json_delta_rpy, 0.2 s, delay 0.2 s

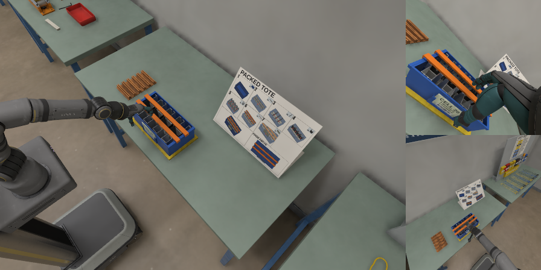R 533 -98 172, 10 -3 -99, 99 -9 10, 74, tips 13 -4 105, 18 83 106, 4 82 106. Base. Camera 308 -721 1031, 36 38 -85, 74 -68 0

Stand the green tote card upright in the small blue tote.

{"arm": {"position": {"x": -10.5, "y": 1.8, "z": 24.6}, "rotation": {"roll": -0.2, "pitch": 2.1, "yaw": 0.4}, "grip": 0.92}}
